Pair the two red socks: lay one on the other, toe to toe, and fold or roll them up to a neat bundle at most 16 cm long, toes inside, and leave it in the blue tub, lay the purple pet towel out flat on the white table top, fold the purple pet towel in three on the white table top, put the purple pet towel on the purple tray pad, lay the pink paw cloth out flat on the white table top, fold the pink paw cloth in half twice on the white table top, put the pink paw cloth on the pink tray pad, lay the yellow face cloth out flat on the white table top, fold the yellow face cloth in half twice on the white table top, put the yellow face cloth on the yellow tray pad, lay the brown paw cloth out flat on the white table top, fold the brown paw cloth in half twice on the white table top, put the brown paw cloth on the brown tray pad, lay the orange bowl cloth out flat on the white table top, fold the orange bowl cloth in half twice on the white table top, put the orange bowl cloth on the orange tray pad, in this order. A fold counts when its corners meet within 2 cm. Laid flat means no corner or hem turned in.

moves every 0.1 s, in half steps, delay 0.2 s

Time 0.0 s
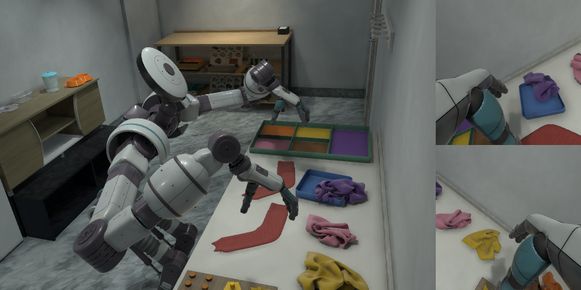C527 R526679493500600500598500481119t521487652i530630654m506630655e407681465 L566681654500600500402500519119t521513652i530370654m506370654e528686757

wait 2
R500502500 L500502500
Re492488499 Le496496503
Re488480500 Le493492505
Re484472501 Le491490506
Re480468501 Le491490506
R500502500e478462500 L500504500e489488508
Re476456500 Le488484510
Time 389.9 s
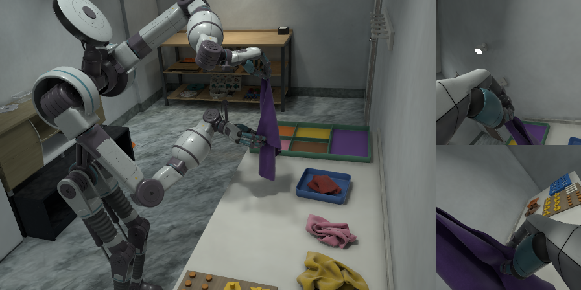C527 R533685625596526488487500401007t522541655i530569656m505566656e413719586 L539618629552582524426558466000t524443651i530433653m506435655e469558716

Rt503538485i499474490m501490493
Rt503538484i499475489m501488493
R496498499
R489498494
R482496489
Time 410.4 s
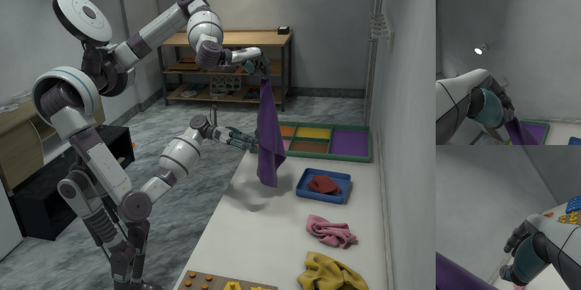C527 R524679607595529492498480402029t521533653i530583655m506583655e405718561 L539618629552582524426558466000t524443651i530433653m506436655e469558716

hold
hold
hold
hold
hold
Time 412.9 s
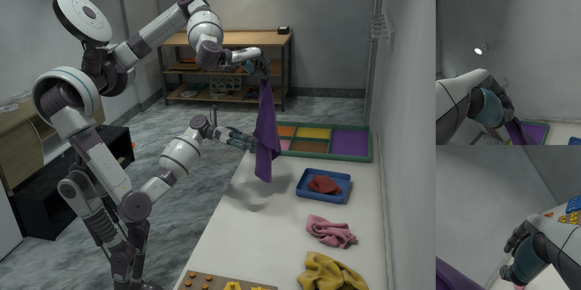C527 R524679607595529492498480402029t521533653i530583655m506583655e405718561 L539618629552582524426558466000t524443651i530433653m506436655e469558716

hold
hold
hold
hold
hold
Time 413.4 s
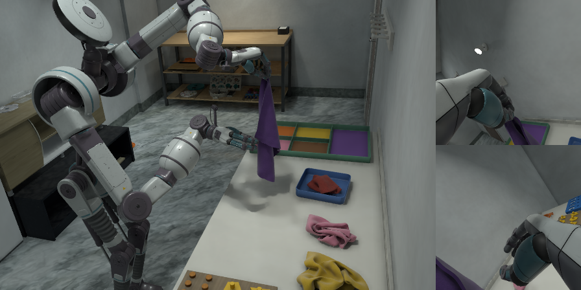C527 R524679607595529492498480402029t521533653i530583655m506583655e405718561 L539618629552582524426558466000t524443651i530433653m506436655e469558716

hold
hold
hold
hold
hold
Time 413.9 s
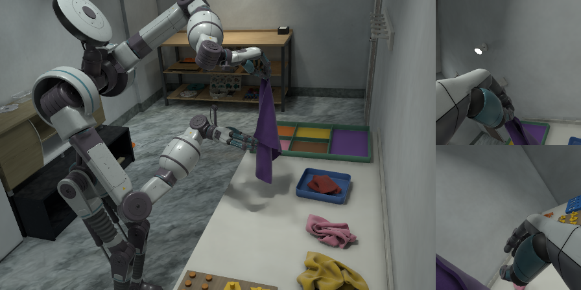C527 R524679607595529492498480402029t521533653i530583655m506583655e405718561 L539618629552582524426558466000t524443651i530433653m506436655e469558716

hold
hold
hold
hold
hold
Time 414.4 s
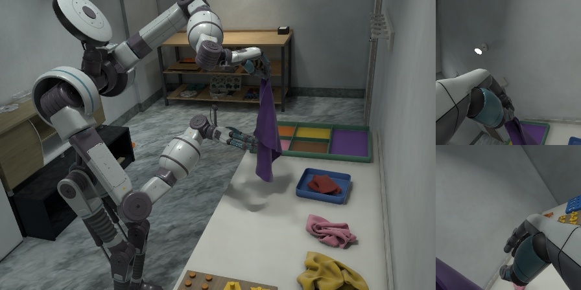C527 R524679607595529492498480402029t521533653i530583655m506583655e405718561 L539618629552582524426558466000t524443651i530433653m506436655e469558716

hold
hold
hold
hold
hold
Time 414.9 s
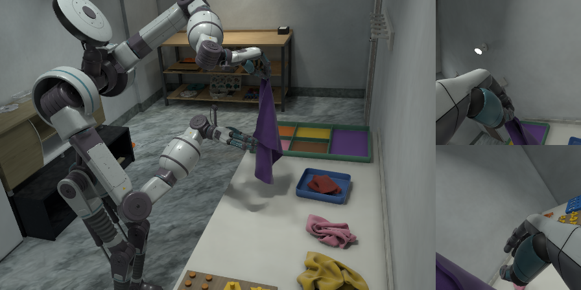C527 R524679607595529492498480402029t521533653i530583655m506583655e405718561 L539618629552582524426558466000t524443651i530433653m506436655e469558716

hold
hold
hold
hold
hold
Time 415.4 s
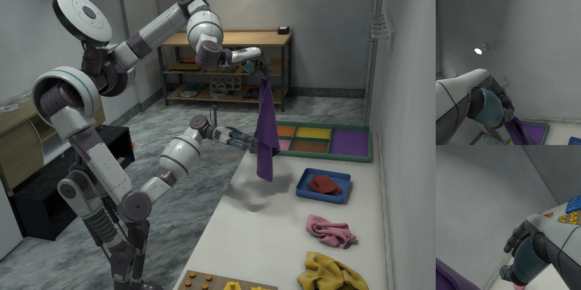C527 R524679607595529492498480402029t521533653i530583655m506583655e405718561 L539618629552582524426558466000t524443651i530433653m506436655e469558716

hold
hold
hold
hold
hold
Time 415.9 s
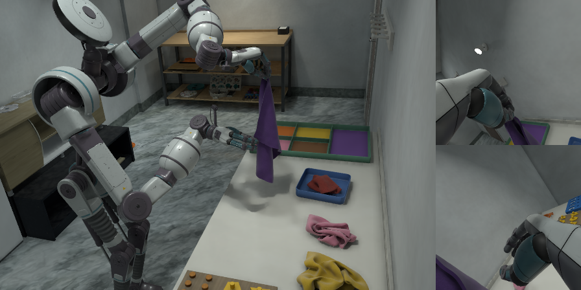C527 R524679607595529492498480402029t521533653i530583655m506583655e405718561 L539618629552582524426558466000t524443651i530433653m506436655e469558716

hold
hold
hold
hold
hold
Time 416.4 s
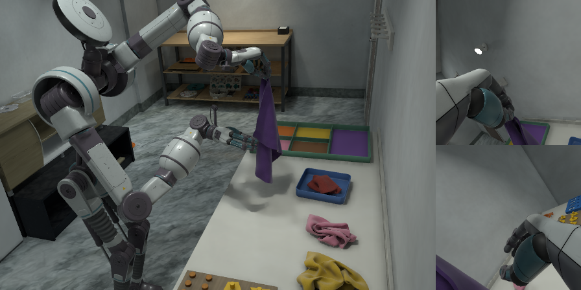C527 R524679607595529492498480402029t521533653i530583655m506583655e405718561 L539618629552582524426558466000t524443651i530433653m506436655e469558716

hold
hold
hold
hold
hold
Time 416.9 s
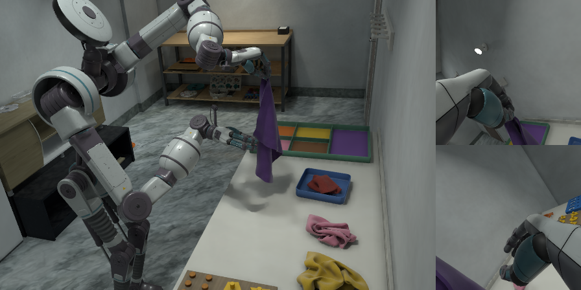C527 R524679607595529492498480402029t521533653i530583655m506583655e405718561 L539618629552582524426558466000t524443651i530433653m506436655e469558716

hold
hold
hold
hold
hold
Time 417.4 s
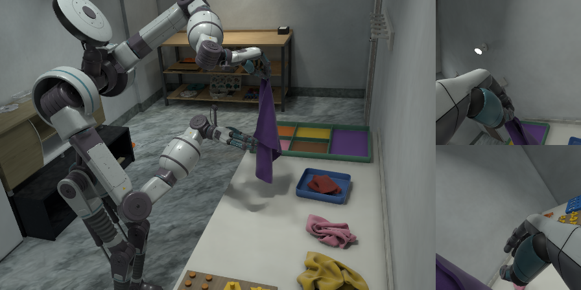C527 R524679607595529492498480402029t521533653i530583655m506583655e405718561 L539618629552582524426558466000t524443651i530433653m506436655e469558716

hold
hold
hold
hold
hold
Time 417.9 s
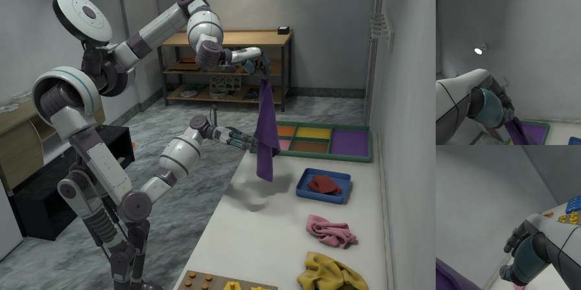C527 R524679607595529492498480402029t521533653i530583655m506583655e405718561 L539618629552582524426558466000t524443651i530433653m506436655e469558716

hold
hold
hold
hold
hold
